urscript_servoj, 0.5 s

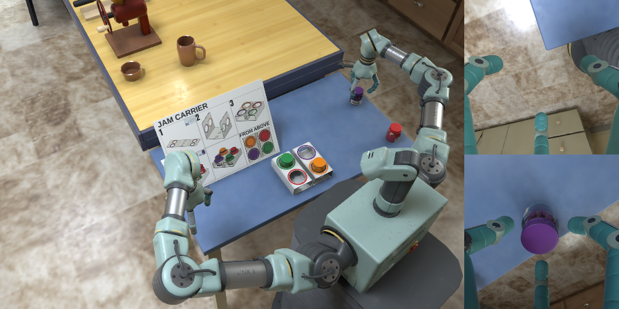R joints 99 63 -99 67 -122 110 -132, 515 -541 894, 0 0 -100, 17 -98 0, 68, tips 0 -43 146, 36 21 146, -36 21 146. L joints 138 63 -120 111 -106 117 -85, 401 359 1038, 0 0 -100, 1 -100 0, 96, tips 0 56 147, 48 -28 147, -48 -28 147. Torso joints 279. Base. Camera -185 633 2143, 49 -36 -79, -62 -78 -3
servoj([1.7224, 1.0975, -1.7254, 1.1681, -2.1220, 1.9189, -2.2991]) # right
rq_move(133) # right
set_thumb([0.000, -0.043, 0.146]) # right
set_index([0.036, 0.021, 0.146]) # right
set_middle([-0.036, 0.021, 0.146]) # right
servoj([2.4165, 1.0952, -2.1011, 1.9355, -1.8449, 2.0501, -1.4850]) # left
rq_move(83) # left
set_thumb([0.000, 0.056, 0.147]) # left
set_index([0.048, -0.028, 0.147]) # left
set_middle([-0.048, -0.028, 0.147]) # left
set_torso([0.279])
set_base([0.000, 0.000, 0.0000])

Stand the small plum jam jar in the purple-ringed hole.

servoj([1.7145, 1.0996, -1.7222, 1.1730, -2.1196, 1.9097, -2.2919]) # right
rq_move(186) # right
set_thumb([0.000, -0.031, 0.146]) # right
set_index([0.025, 0.014, 0.146]) # right
set_middle([-0.025, 0.015, 0.146]) # right
rq_move(82) # left
set_index([0.049, -0.028, 0.147]) # left
set_base([0.000, 0.000, 0.0001])
